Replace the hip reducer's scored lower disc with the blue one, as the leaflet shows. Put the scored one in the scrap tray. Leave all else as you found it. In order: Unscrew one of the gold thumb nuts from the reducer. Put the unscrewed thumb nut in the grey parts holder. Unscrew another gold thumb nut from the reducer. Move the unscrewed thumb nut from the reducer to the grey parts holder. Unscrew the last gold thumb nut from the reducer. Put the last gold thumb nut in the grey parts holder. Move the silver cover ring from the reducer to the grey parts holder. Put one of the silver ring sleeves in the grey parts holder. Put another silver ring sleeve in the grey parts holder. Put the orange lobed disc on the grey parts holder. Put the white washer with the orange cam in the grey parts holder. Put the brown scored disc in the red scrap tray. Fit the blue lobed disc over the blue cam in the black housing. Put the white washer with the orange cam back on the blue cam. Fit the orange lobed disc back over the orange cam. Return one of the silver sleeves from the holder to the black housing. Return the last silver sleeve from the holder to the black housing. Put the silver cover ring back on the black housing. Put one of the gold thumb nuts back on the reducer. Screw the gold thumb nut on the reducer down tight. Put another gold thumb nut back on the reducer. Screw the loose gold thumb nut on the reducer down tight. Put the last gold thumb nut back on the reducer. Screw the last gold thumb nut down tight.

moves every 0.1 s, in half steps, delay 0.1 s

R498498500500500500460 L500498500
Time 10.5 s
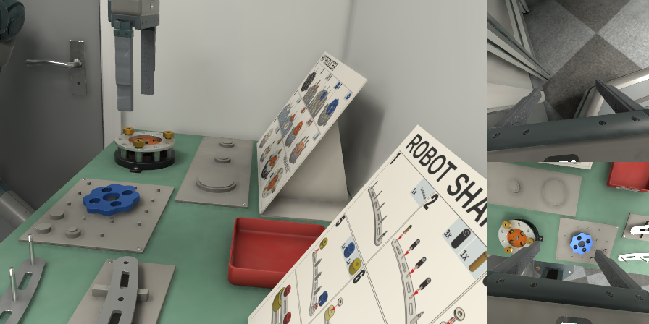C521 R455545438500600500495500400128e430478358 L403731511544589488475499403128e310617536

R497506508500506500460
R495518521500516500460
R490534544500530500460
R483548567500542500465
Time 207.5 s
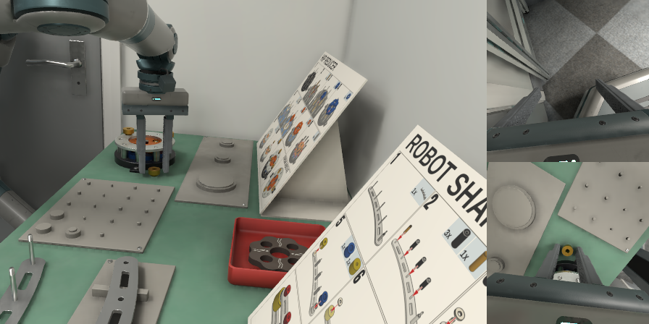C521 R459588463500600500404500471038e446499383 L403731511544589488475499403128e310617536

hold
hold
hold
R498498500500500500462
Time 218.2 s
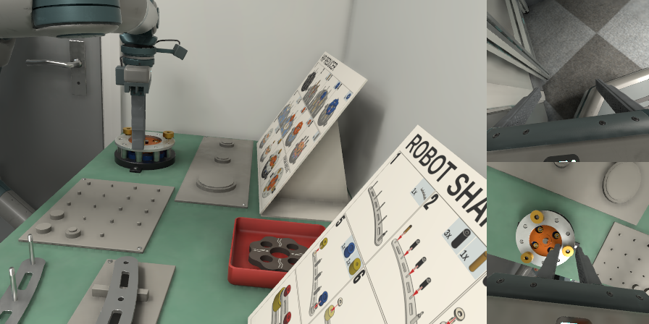C521 R448577473500600500515500401037e447499389 L403731511544589488475499403128e310617536

hold
hold
hold
hold
R500498498500524500492
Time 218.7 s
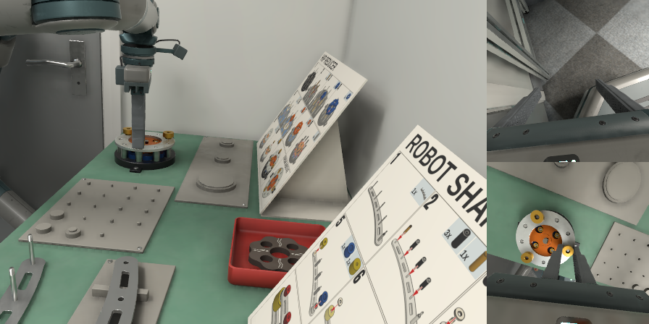C521 R448577473500600500515500401025e447499389 L403731511544589488475499403128e310618536

R500500498500566500500
R500500498500606500500
R500500498500632500500
R500500498500642500500e496478503
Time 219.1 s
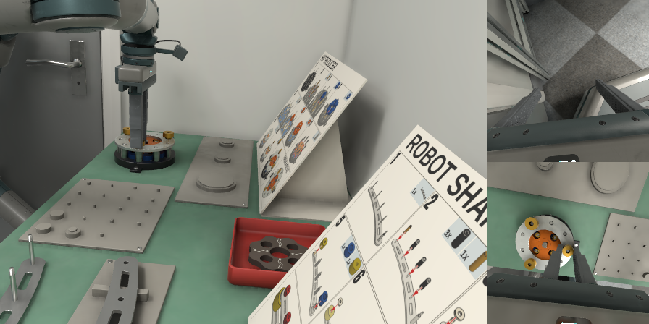C521 R448577473500600500479500402025e447498389 L403731511544589488475499403128e310618536

R500500498500644500500
R500500498500644500500
R498500498500644500500
R498500498500646500500e495474505
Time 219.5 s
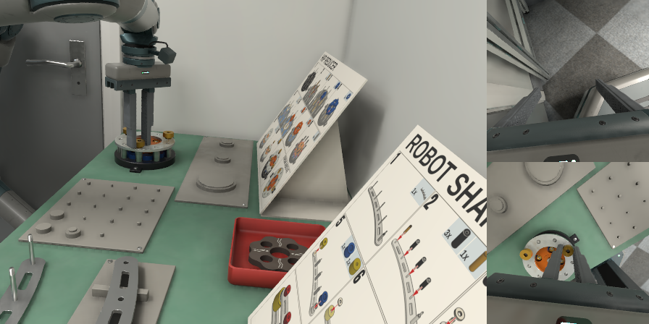C521 R448577473500600500415500447025e446494390 L403731511544589488475499403128e310617536

R498500498500646500500
R498500498500646500500
R498500498500644500500
R498500498498644500500e493470509
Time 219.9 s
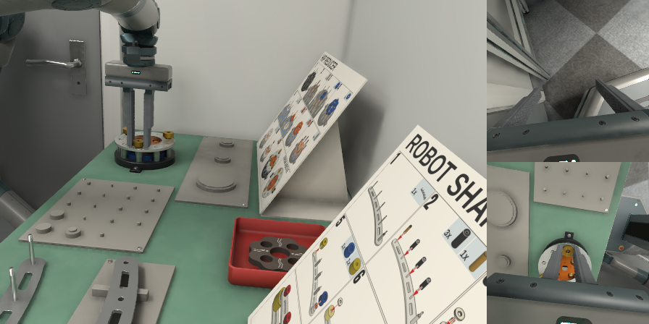C521 R449577473500600500403500525025e445490390 L403731511544589488475499403128e310617536

R498500498498644500500
R498498498500646500500
R498498498500646498500
R498498498500646498500e489464512
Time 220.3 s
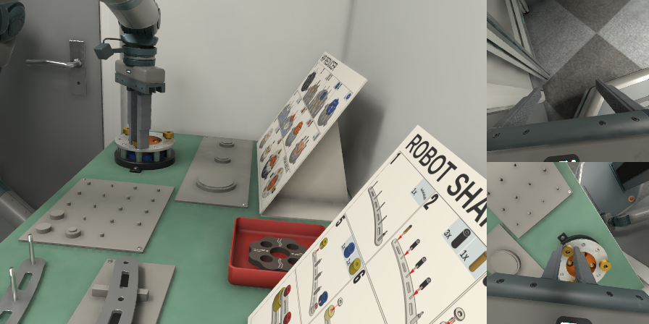C521 R448577473499600500450500587025e444485392 L403731511544589488475499403128e310617536

R498498498500646500500
R500498500500646500500
R500498498500646500500
R500498498498646500500e485456522
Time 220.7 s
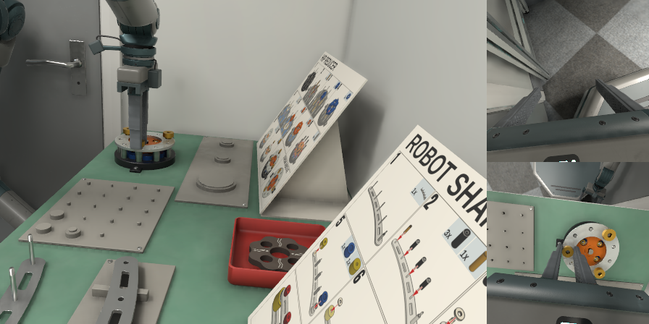C521 R448578473500600501528500596025e442479394 L403731511544589488475499403128e310617536

R498498498500646500500
R498498498500622500500
R498498498500580500500
hold
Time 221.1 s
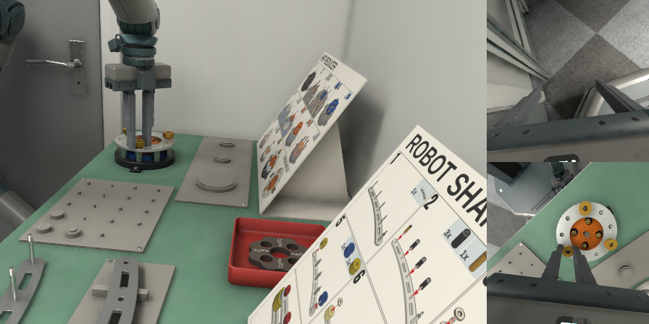C521 R448578473500600501586500552025e440473397 L403731511544589488475499403128e310617536

hold
hold
hold
R498498498500502500514
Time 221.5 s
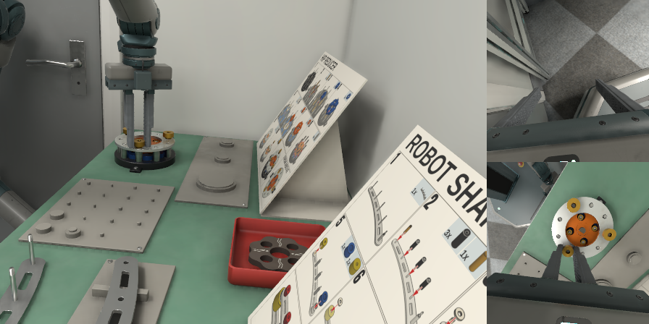C521 R449578473500600500590500543025e440472397 L403731511544589488475499403128e310617536

hold
hold
R498498500
R498496500500498500500
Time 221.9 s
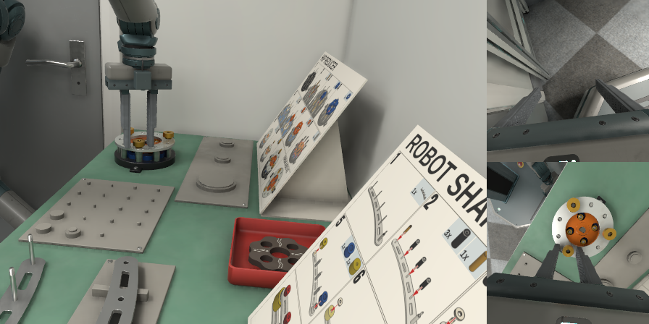C521 R448578473500600500591500542039e440472397 L403731511544589488475499403128e310617536

R498488500500482500500
R498478500500462500500
R498466498500438500500
R498458498500418500500
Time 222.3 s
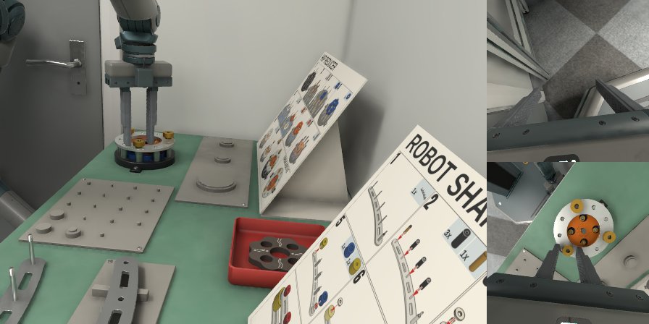C521 R448575473500600500582500557039e440473396 L403731511544589488475499403128e310617536

R498454488500400498500
R497454476500388498500
R496454454500382500500
R495454434500380500532
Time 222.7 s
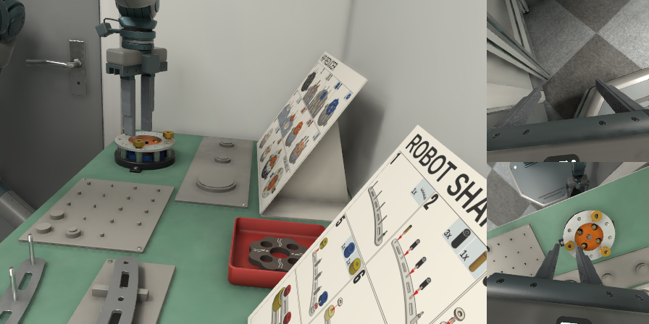C521 R448568470500600500537500593039e439474389 L403731511544589488475499403128e310617536

R494456410500378500500e482514400
R493458394500380500500e474516386
R493460394500384500500e469514389
R493464404498394500500
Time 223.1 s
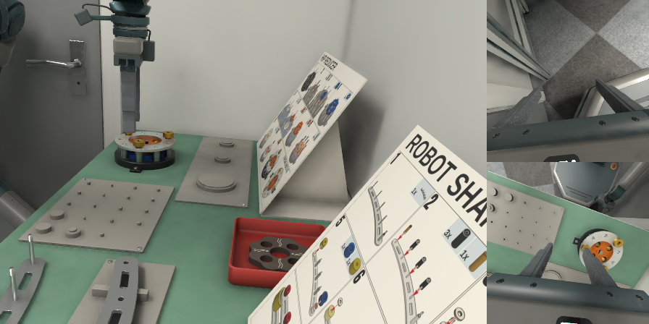C521 R448561455500600501471499596071e436477372 L403731511544589488475499403128e310617536

R494468428498410500500
R495474450498428500500
R496482472498454500500
hold
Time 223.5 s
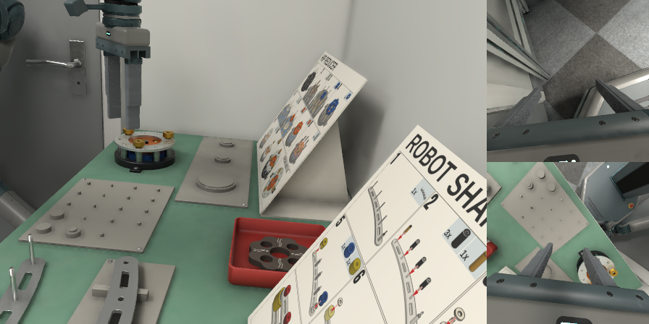C521 R447557445500600500432500574071e432479362 L403731511544589488475499403128e310617536

R497496494500490500500
hold
hold
hold
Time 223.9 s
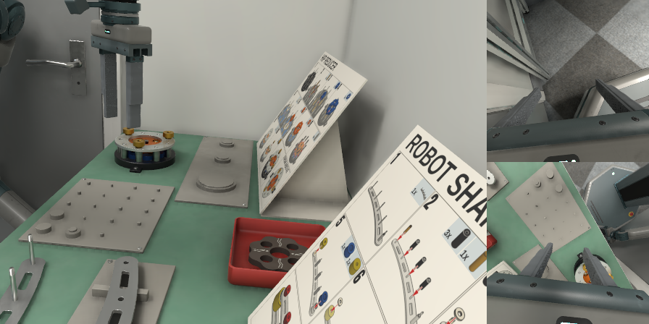C521 R447556444500600500429500571071e432479361 L403731511544589488475499403128e310617536

hold
hold
hold
hold
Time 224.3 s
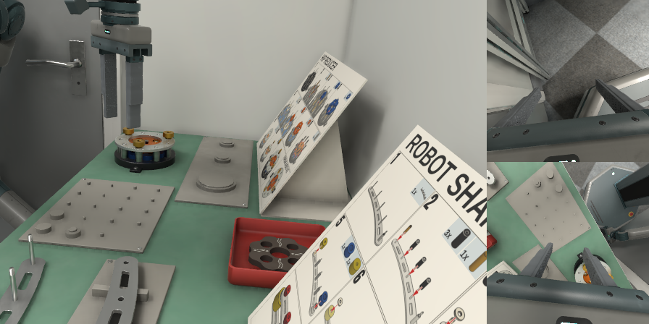C521 R447556444500600500429500571071e432479361 L403731511544589488475499403128e310617536

hold
hold
hold
hold
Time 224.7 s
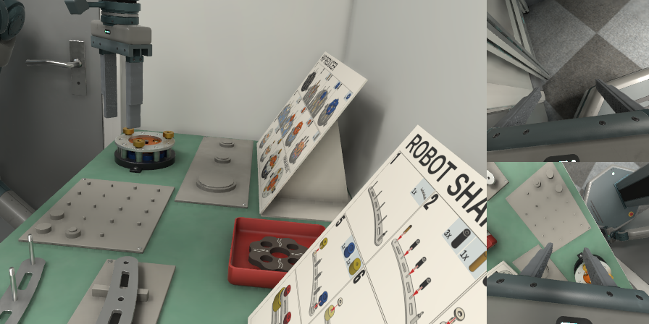C521 R447556444500600500429500571071e432479361 L403731511544589488475499403128e310617536

done
